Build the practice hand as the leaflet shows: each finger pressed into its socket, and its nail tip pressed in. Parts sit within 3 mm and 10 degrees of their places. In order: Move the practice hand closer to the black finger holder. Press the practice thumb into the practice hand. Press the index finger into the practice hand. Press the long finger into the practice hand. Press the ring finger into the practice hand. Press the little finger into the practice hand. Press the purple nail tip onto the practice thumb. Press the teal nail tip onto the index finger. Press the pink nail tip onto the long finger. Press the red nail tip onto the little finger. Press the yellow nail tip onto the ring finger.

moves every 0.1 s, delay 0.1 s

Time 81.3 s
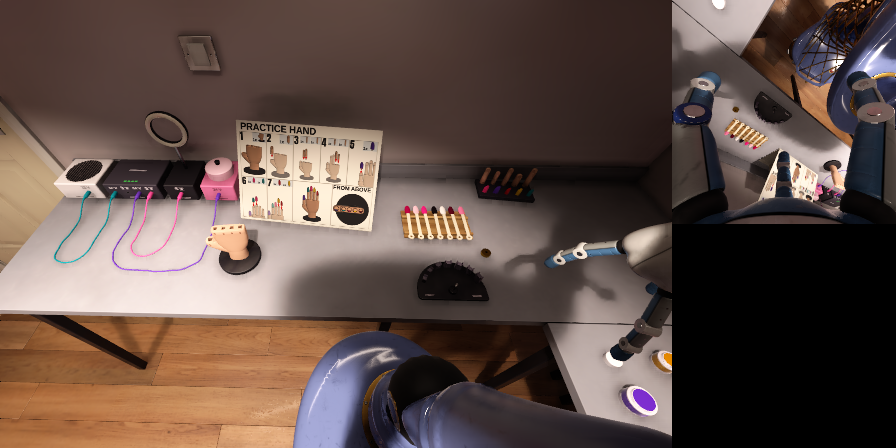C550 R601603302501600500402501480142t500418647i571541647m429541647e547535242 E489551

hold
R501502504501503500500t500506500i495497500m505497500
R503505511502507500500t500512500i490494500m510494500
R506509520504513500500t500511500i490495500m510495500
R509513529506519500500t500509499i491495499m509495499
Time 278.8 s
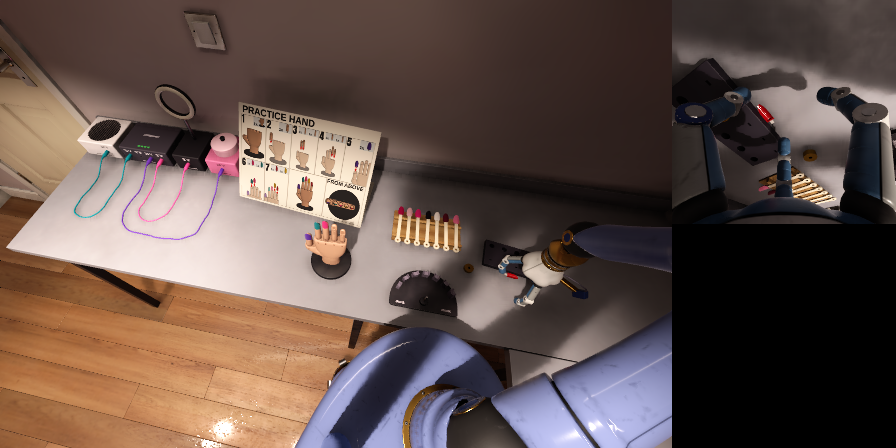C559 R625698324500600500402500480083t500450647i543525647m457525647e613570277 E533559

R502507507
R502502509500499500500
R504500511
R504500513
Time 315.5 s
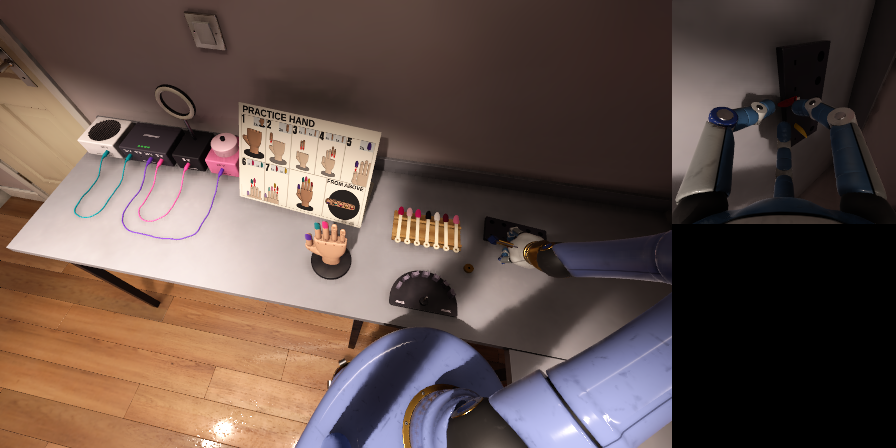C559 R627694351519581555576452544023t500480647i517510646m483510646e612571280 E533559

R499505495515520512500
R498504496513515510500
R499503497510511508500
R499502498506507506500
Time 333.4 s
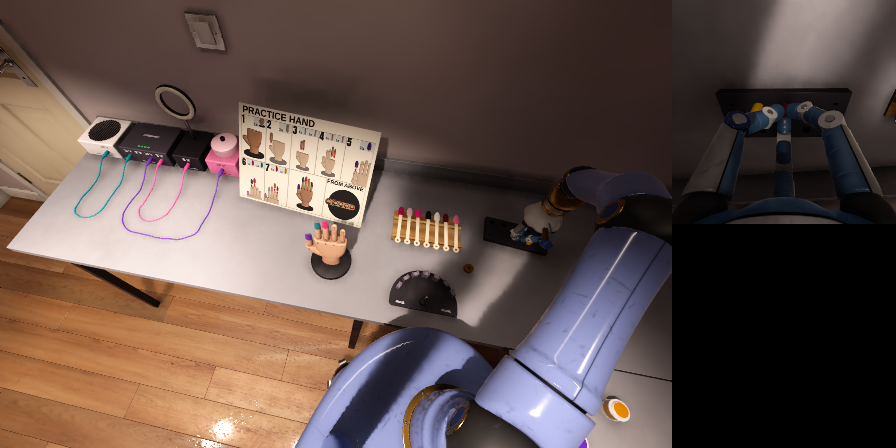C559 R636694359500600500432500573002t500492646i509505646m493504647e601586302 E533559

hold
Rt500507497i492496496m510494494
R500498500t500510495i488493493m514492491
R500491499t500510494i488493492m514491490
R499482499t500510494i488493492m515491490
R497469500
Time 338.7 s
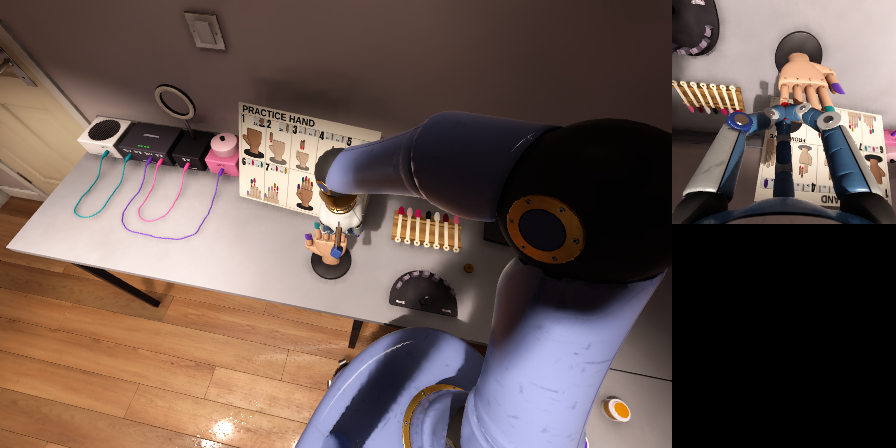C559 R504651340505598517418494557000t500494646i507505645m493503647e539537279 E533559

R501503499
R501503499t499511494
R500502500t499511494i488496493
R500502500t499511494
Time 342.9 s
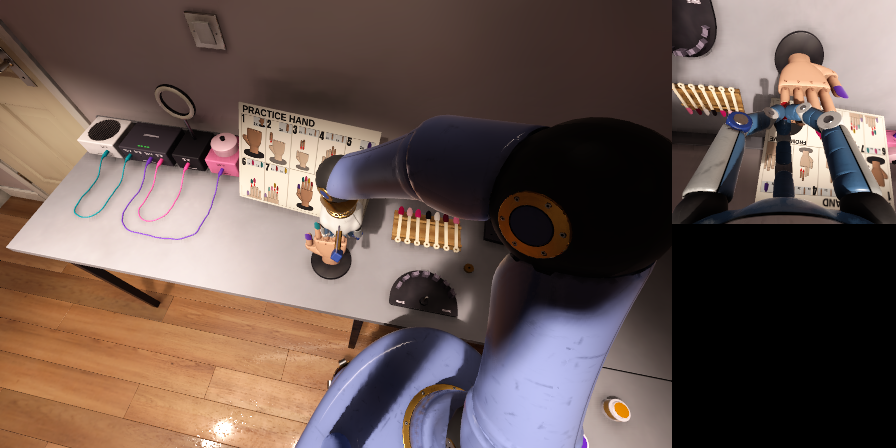C559 R504654340505598518418493557001t500493646i508505646m492504647e538538280 E533559

Rt500498499m499501499
Rt500494500i505503500m495503499
Rt500488501i510506501m490506500
Rt500489501
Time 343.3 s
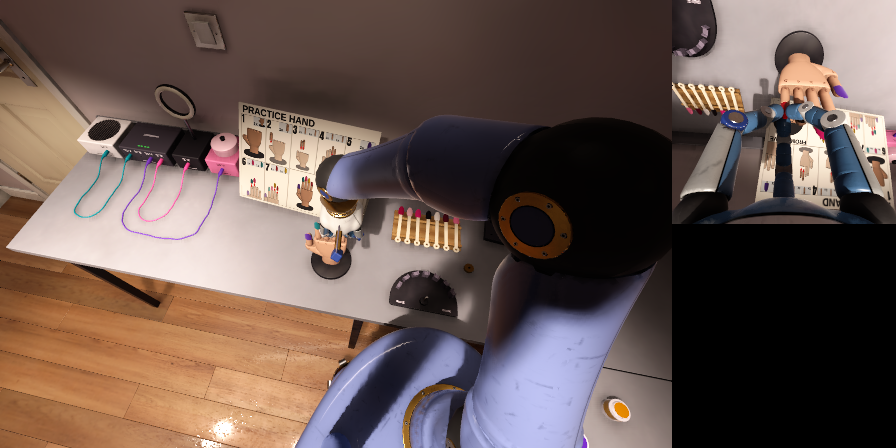C559 R504654340505598518418493557007t500489646i510506645m490506646e538538279 E533559

Ri506503501
Rt500497500
hold
Rt500499500
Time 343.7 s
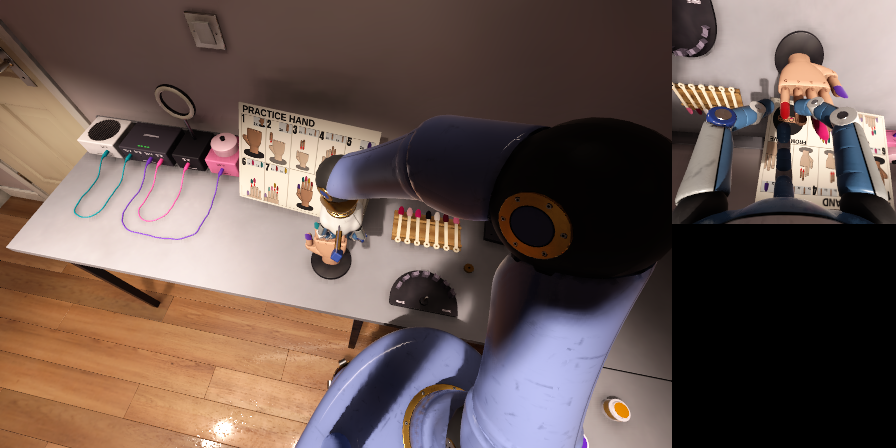C559 R504654340505598518418493557028t500478646i519511646m481511647e538538279 E533559

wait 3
R500489500
R501476501
R507466501
R516461503499501500500
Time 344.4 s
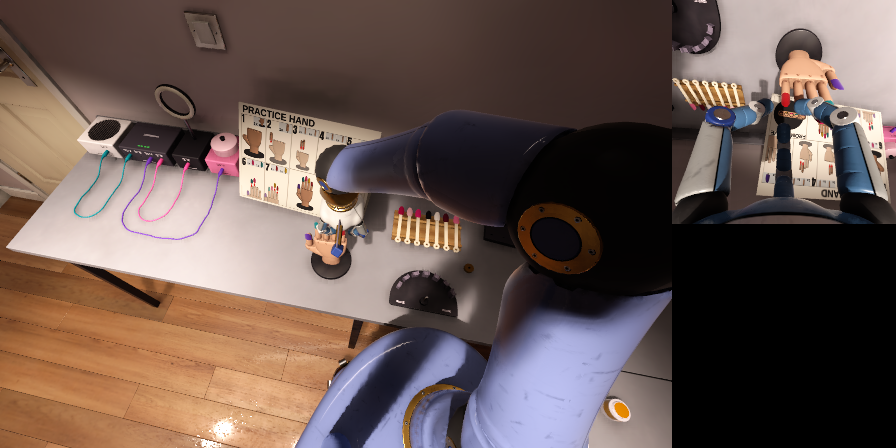C559 R504647340505598519418493557028t500478646i519511646m481511646e539536277 E533559

R535467505498501501500
R554478507498502501500
R563493508498503501500
R564506508497502500500t500502500i498499500m502499500
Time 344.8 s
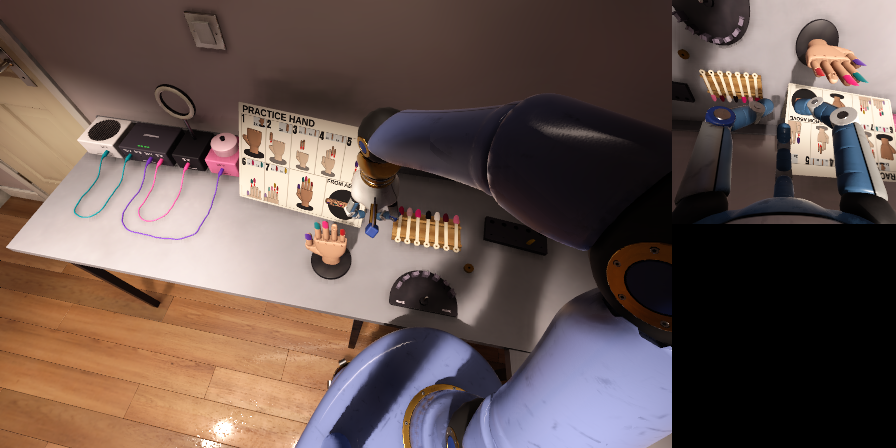C559 R522634342503599517420493559028t500478646i519511646m481511646e546532267 E533559

R564517507497502500500t500505498i494496497m507496497
R563523506498503500500t500502500i499499500m502499500
R561525506498503500500t500505498i494496497m507496497
R559526505498502500500t500511495i486492493m514492493
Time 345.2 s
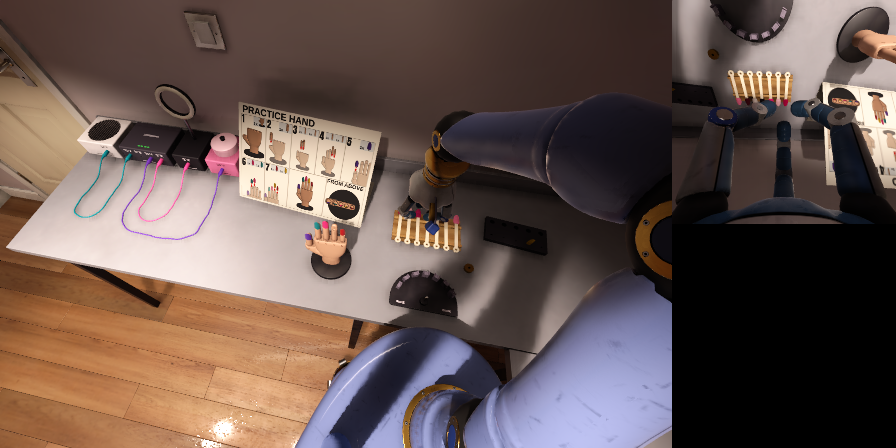C559 R550642346503599512422494563021t500481646i516509645m484509645e554533270 E533559

R559527505498502500500t500499501i502501502m498502501
R559527505498502500500i507504504
R558526505498502500500
R558526506498503500500t500497501
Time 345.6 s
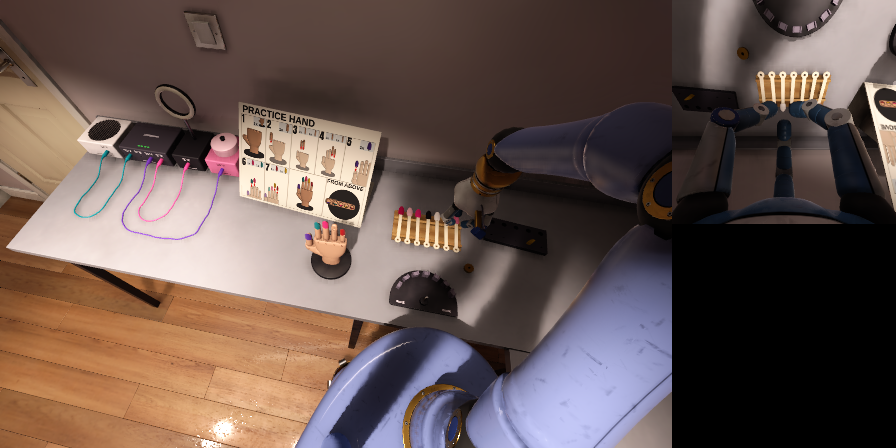C559 R576654348502600508424496565019t500482646i515508646m486509645e565539280 E533559

R559527508499503500500
R558528510499502500500
R557528509498502500500
R557528508498502500500
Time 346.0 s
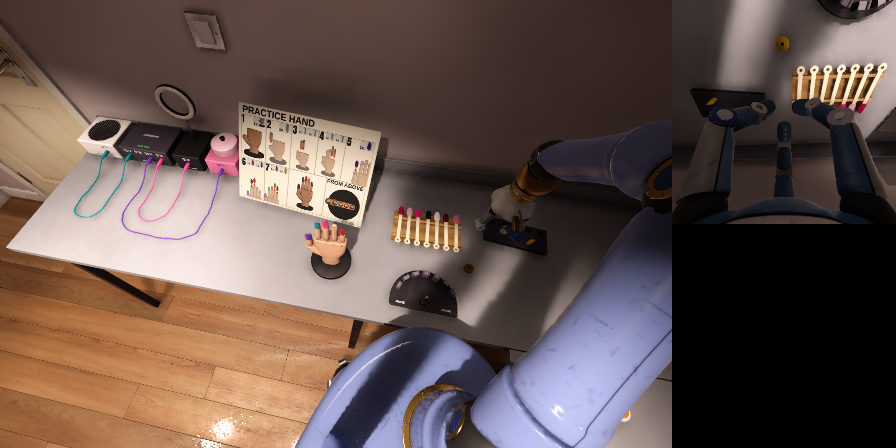C559 R602666352501600505426497568023t500480647i517510647m483510646e580549289 E533559

R559528507499502500500
R559527507499503499500
R554524507499503499500
R548521507499502499500
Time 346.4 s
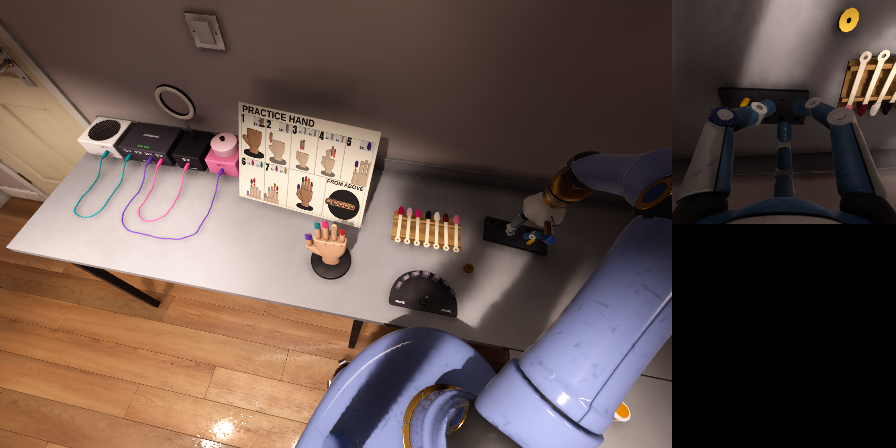C559 R628678355500600501429499570024t500480647i517510647m483510646e595566295 E533559

R538517506499501499500
R528514505499501499500
R518509503
R511505501
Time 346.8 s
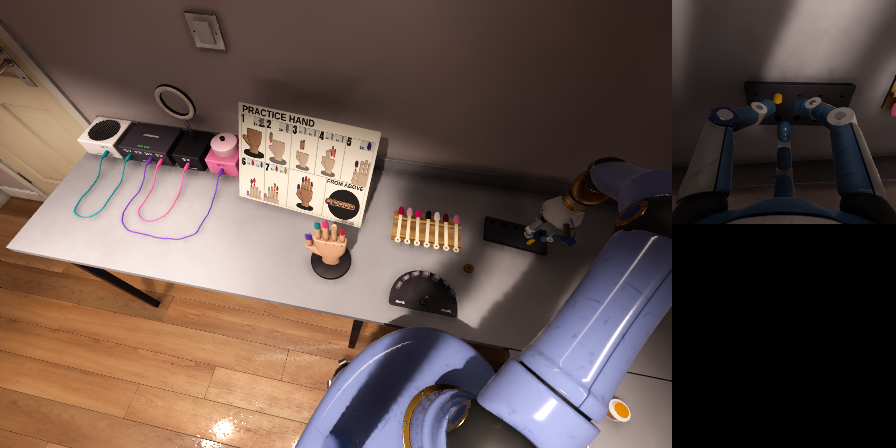C559 R643686357500600499430501572024t500480647i517510647m483510646e603582298 E533559

R505502500
hold
hold
hold
hold
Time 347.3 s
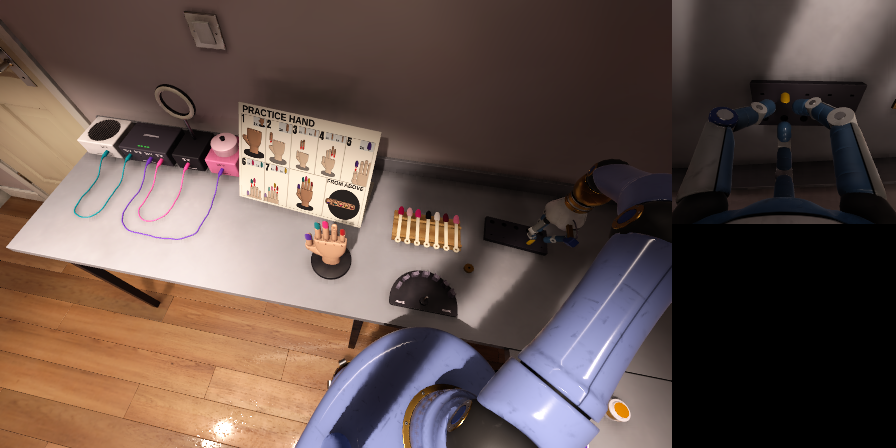C559 R645687357501600499430501572024t500480647i517510647m483510646e604585299 E533559

R498510500
R497519500500500501500
R498518500
R500511500
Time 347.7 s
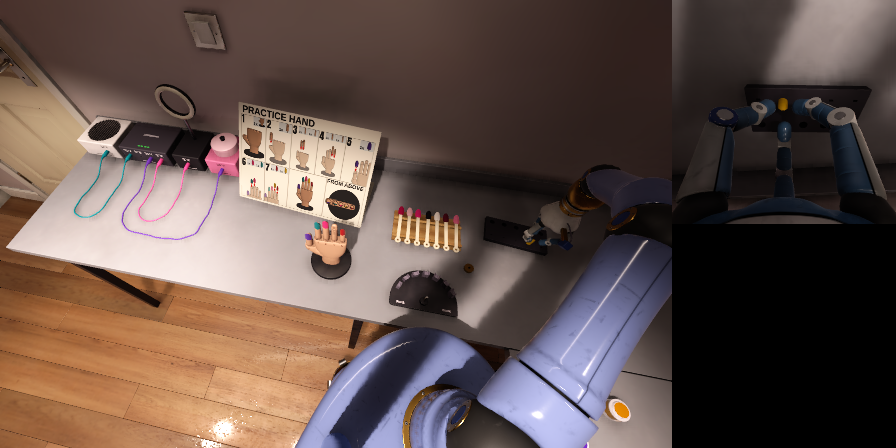C559 R644692357500600499430500572024t500480647i517510647m483510646e605588300 E533559

R500506499
hold
hold
hold
hold
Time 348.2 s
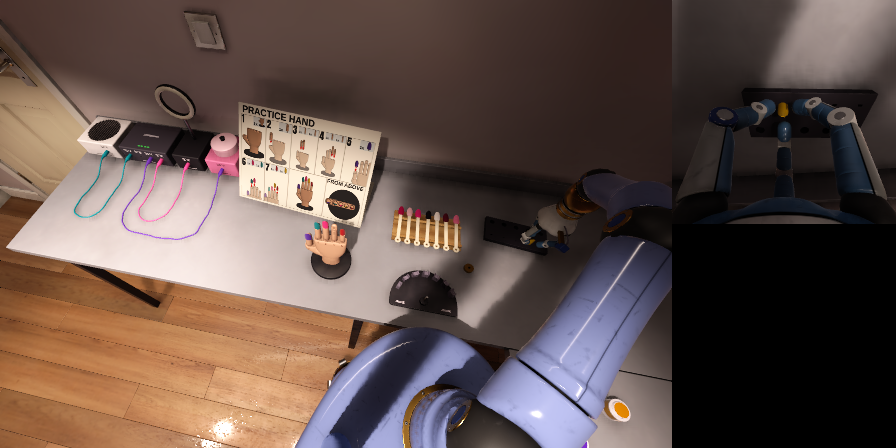C559 R644694357500600499430500572024t500480647i517510647m483510646e605589300 E533559

Rt500505500i496498500m503498500
hold
Rt500505500i495498500m503498500
Rt500505500i495498500m503498500
Rt500505500i496497500m503498500
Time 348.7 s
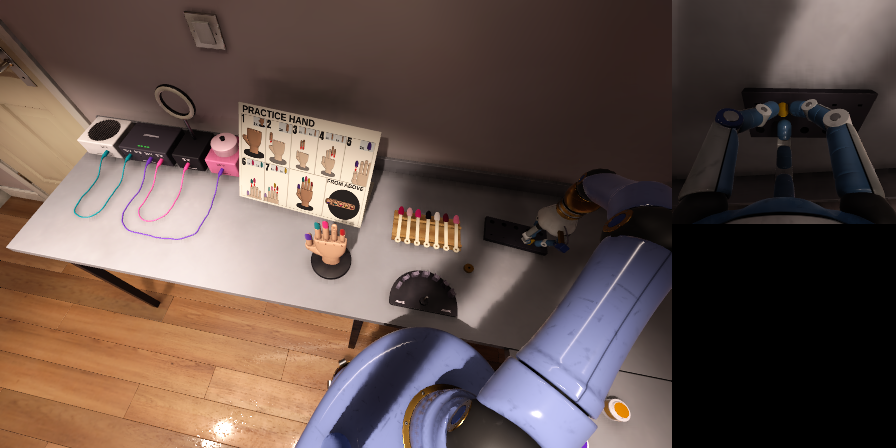C559 R644694357500600499430500572014t500485647i513508647m486508646e605589300 E533559

Rt500505500i496497500m504498500
Rt500505500i495497500m504498500
Rt500505500i495497500m504498500
Rt500505500i495497500m504497500
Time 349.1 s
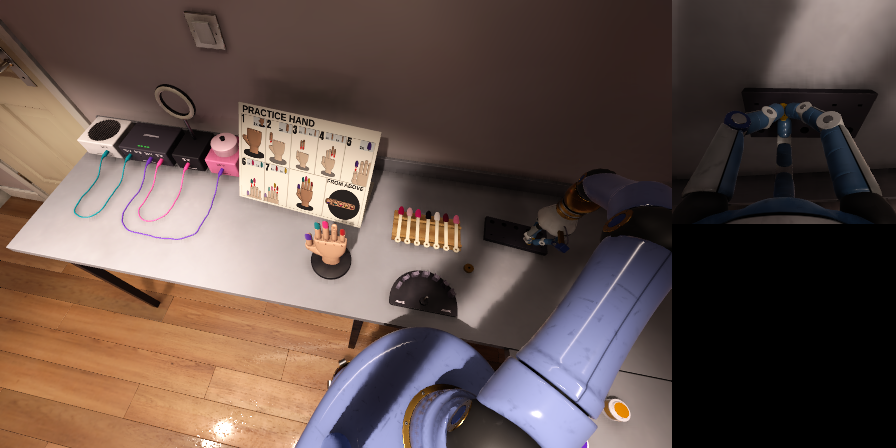C559 R644694357500600499430500572003t500492647i508505647m490506647e605589300 E533559

Rt500502499i497498498m502498499
Rt500505496i493496494m506496495
hold
Rt500507497i492495496m507495496
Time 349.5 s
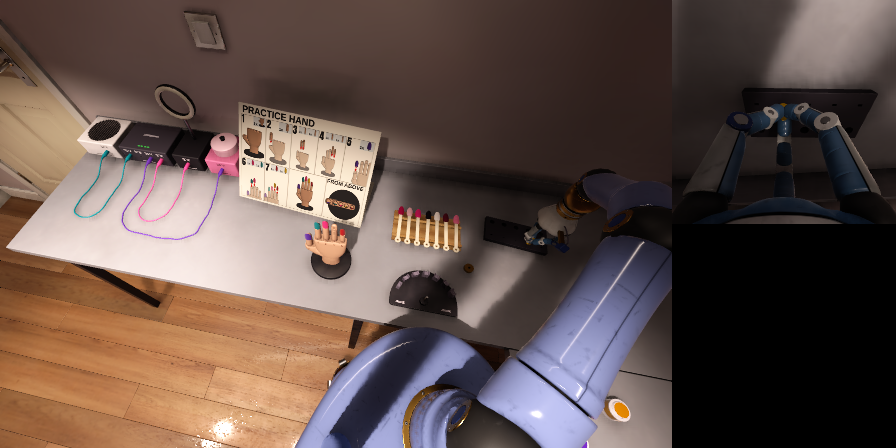C559 R644694357500600499430500572000t500493646i506503646m491506646e605589300 E533559

Ri493496497
hold
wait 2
Rt500509495i489493493m512493493
R500498500t500513492i484491489m516490489
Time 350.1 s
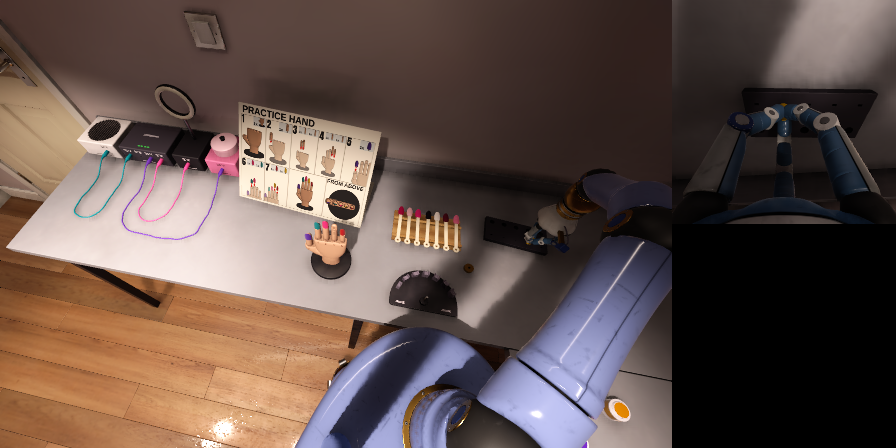C559 R644694357500600499430500572000t500493647i506503647m491506646e605589300 E533559

R500490500t500514492
R497481500i484491489m516490490
R482475498t500513493
R465471497501499500500
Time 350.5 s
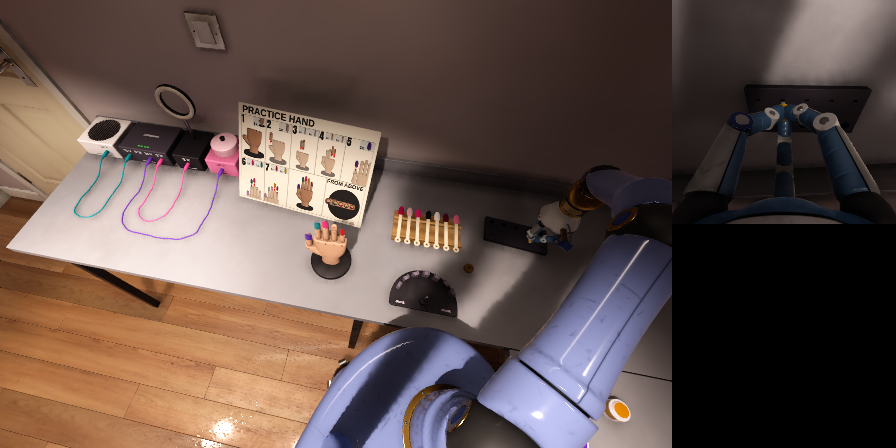C559 R644690357500600500430500572000t500494646i505503646m492505646e604586299 E533559

R452470496502499499500
R444470494501499500500
R441470493501499501500
R440470493501498501500
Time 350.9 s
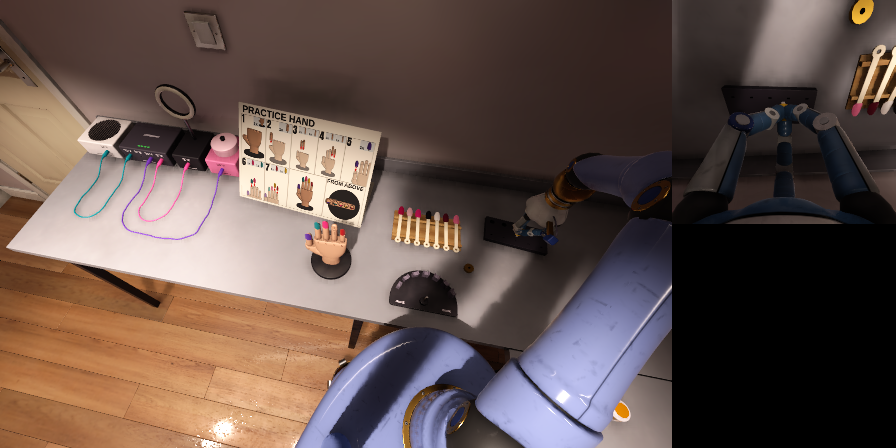C559 R621675355501600502429499571000t500494646i505503646m492505646e591561294 E533559

R440470493501498500500
R440470493
R440470494501499501500
R440470495501498501500
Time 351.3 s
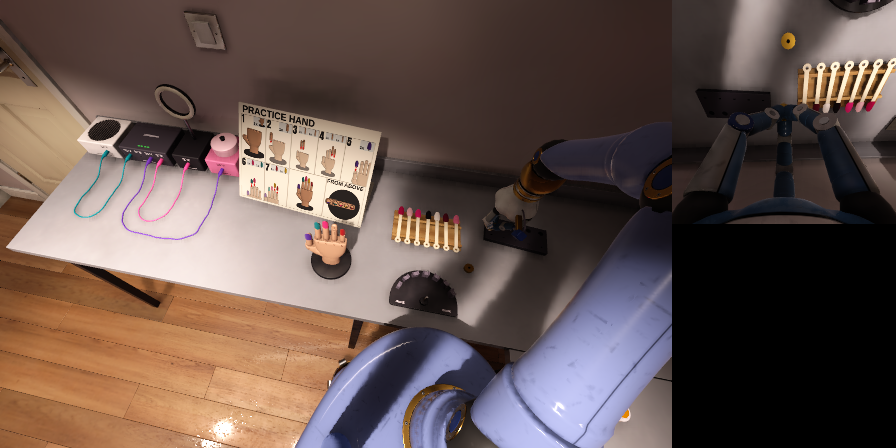C559 R599664352502600505428498569000t500494646i505503646m492505646e579549289 E533559

R440470496501498501500
R442470496
R442471495501499500500
R441471495501498500500
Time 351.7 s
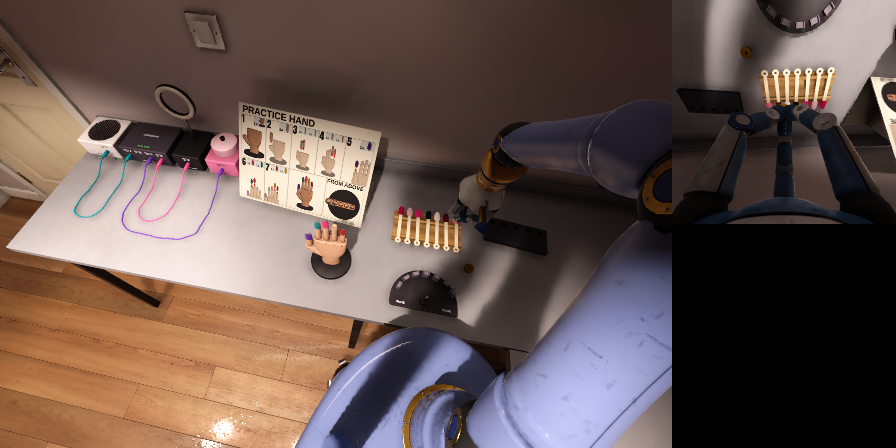C559 R573651349502600507427496568000t500494646i505503646m492505646e565539280 E533559

R441471493501498500500i484492489m516489489
R442472493
R440473493501499501500
R439476494501498501500
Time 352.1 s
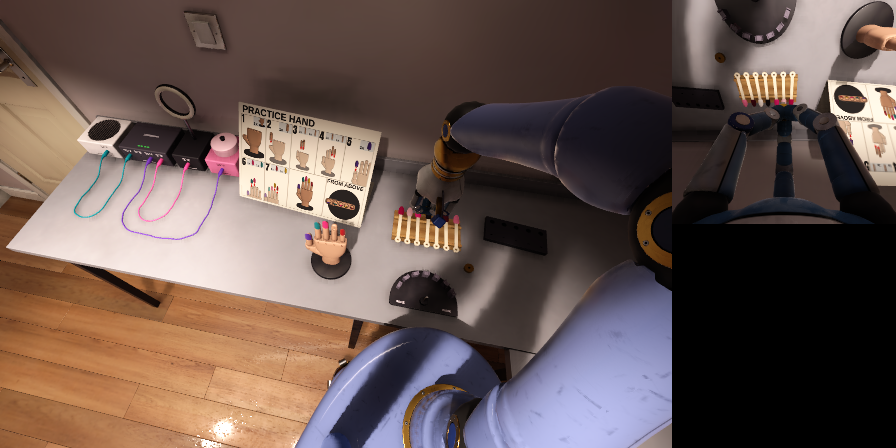C559 R547638346503599510425496566000t500494646i505503646m492505646e554533271 E533559

R438481494501498500500
R439489495502498500500
R442499495
R448507494501499500500
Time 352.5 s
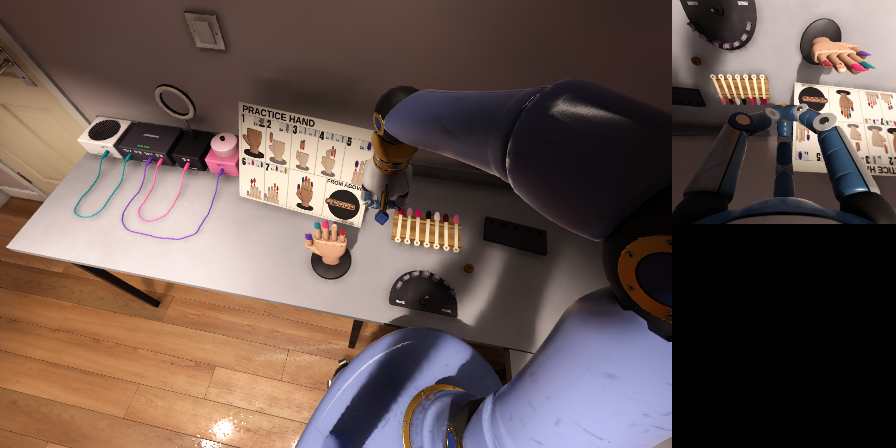C559 R520630343503599512423494564000t500494646i505503646m492505646e547532268 E533559

R459510494501499500500
R470509495501499501500
R481506497
R488505498
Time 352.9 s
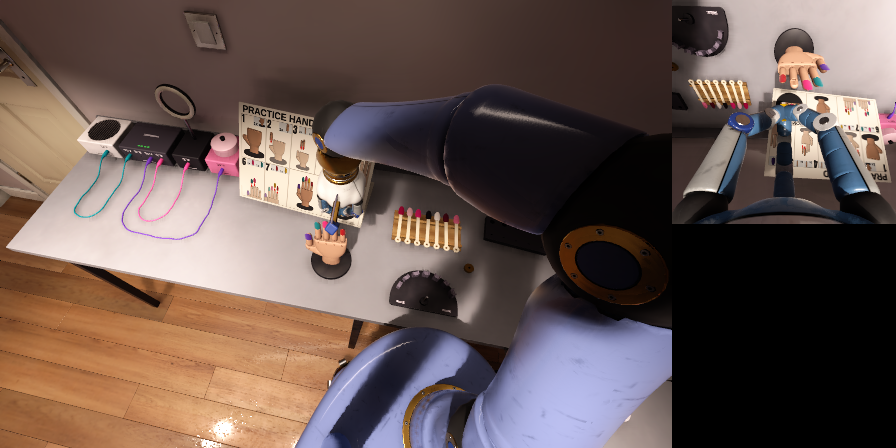C559 R502633340503599514423494563000t500494646i505503646m492505646e542534272 E533559

hold
R499500500
hold
hold
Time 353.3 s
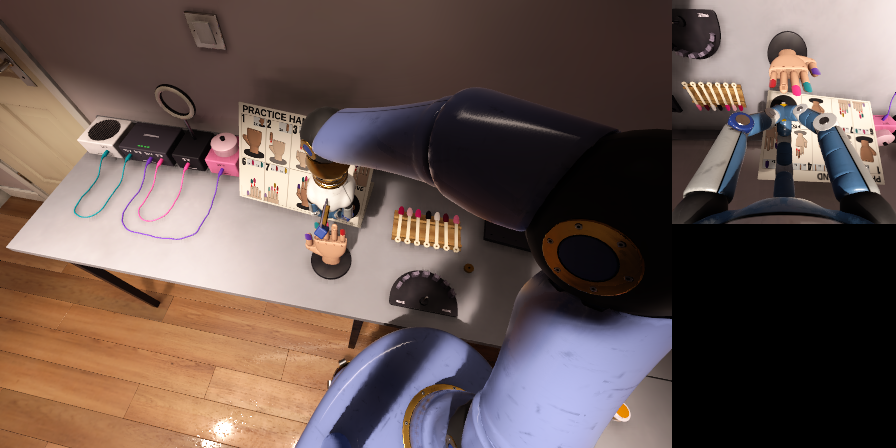C559 R498635340502599514422493563000t500494646i505503646m492505646e541535274 E533559

hold
R501508499500499501500i484493490
R501518499
R500524500500499501500
R499525500
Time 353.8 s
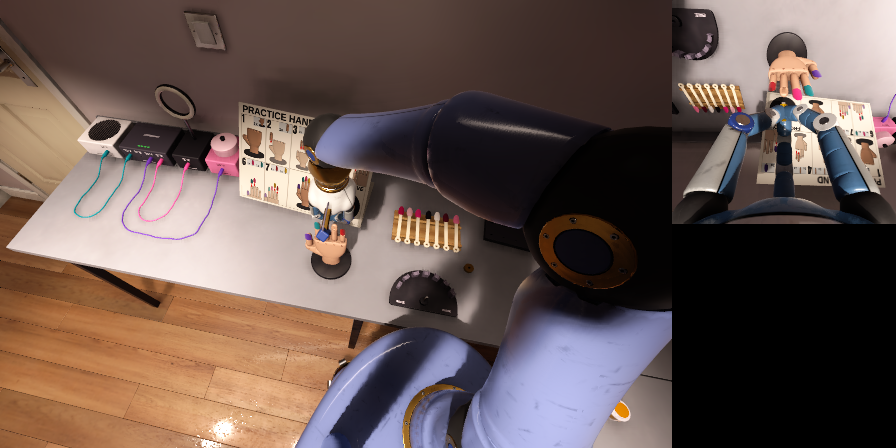C559 R498639340502599514422493562000t500495646i505503646m492505646e540535275 E533559

R500519501
R501511502
R501505501
hold
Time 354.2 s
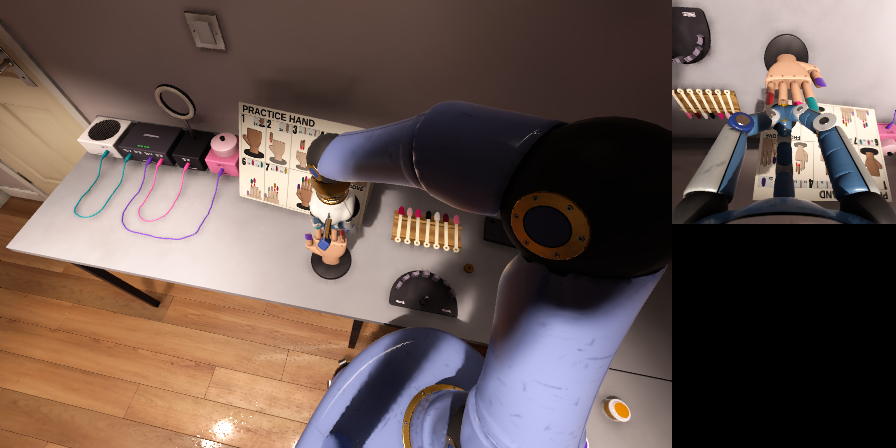C559 R498647340501599514422492562000t500495646i505503646m492505646e539537280 E533559

hold
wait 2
R500501501
R500502502
R500502502
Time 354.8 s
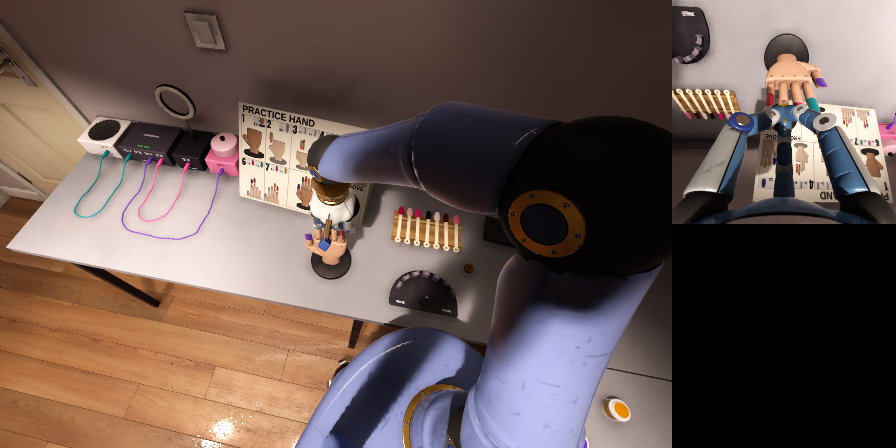C559 R498648341501599514422492562000t500495646i505503646m492505646e539538280 E533559

R500502501
R500502500
R500503500
hold
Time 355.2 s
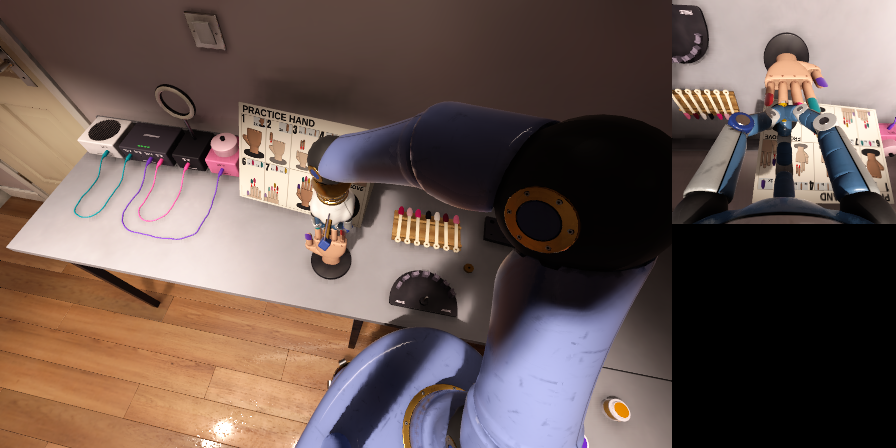C559 R498648341501599514422492562000t500495646i505503646m492505646e539538281 E533559

hold
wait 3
R500503499
R500504499
R500505499
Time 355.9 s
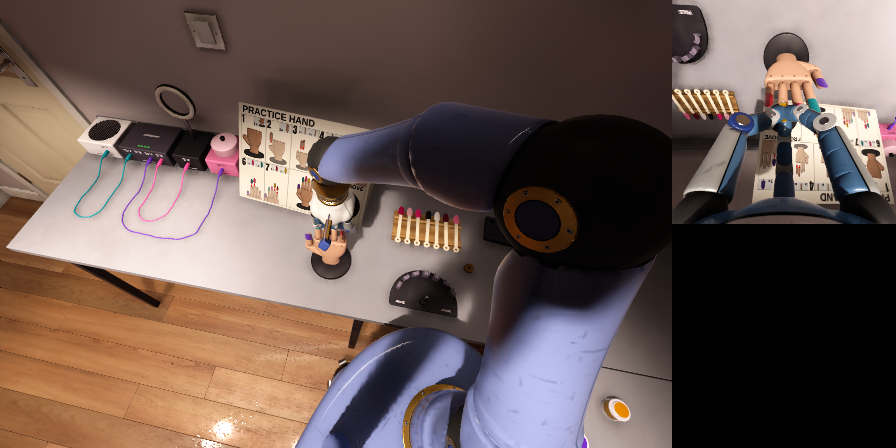C559 R498649341501599514422492562000t500495646i505503646m492505646e539538281 E533559

R500505499
R501505499
R501505499
R501505500t499512493i485493491
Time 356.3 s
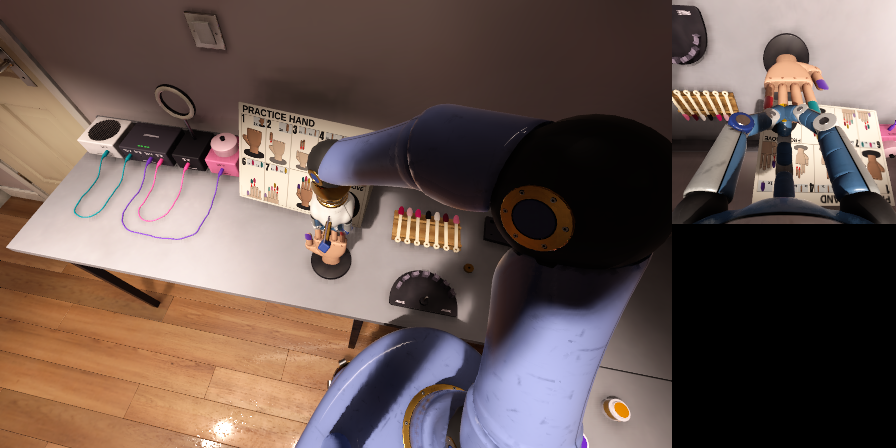C559 R498650341501599514422492562000t500495646i505503646m492505646e539538281 E533559

hold
hold
hold
R501502500
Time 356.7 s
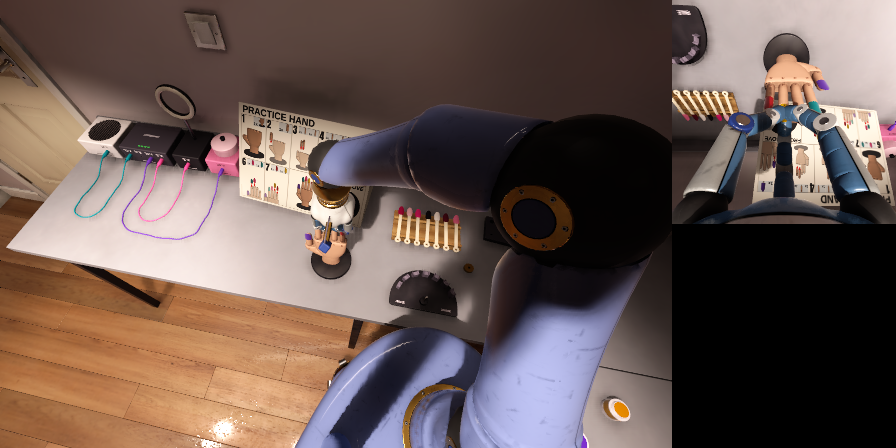C559 R498650341501599514422492562000t500495646i505503646m492505646e539538281 E533559

R501500500
R500499500
R500499500
R500499500
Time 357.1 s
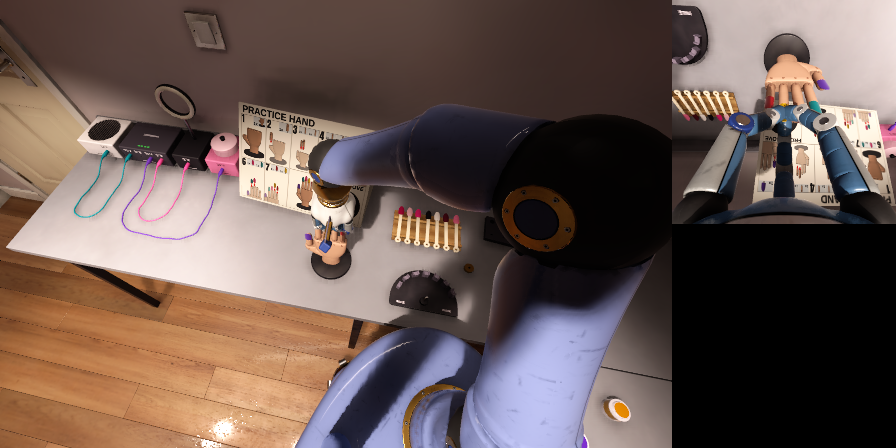C559 R499650341501599514422492562000t500495646i505503646m492505646e539538281 E533559

hold
Rt499512493m517489488
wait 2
Rt499506497i492496496m509494495
Rt500499500i499500500m501500500
Ri501501500m499500500
Rt500499499m499501499
Rt500499499i502501499m499501499
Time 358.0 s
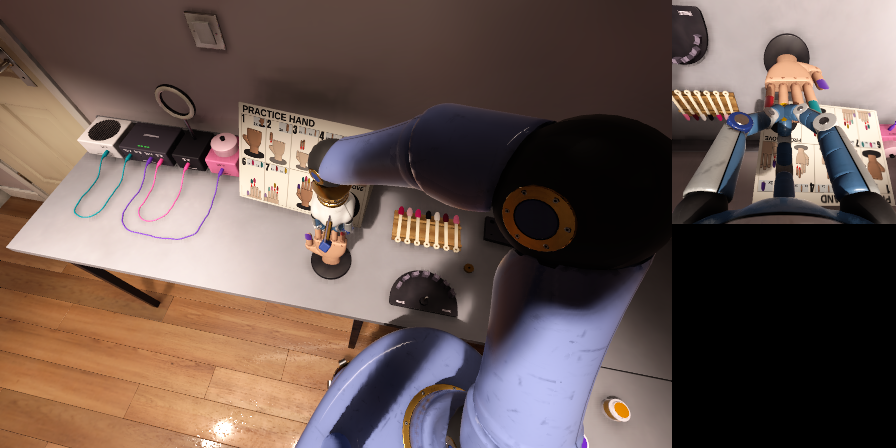C559 R499649341501599514422492562002t500493647i506504647m490506647e539538281 E533559

Rt500498500i502502500m498501500
Rt500491500i509505500m493504500
Rt500486500i512507500m489506500
Rm492504500
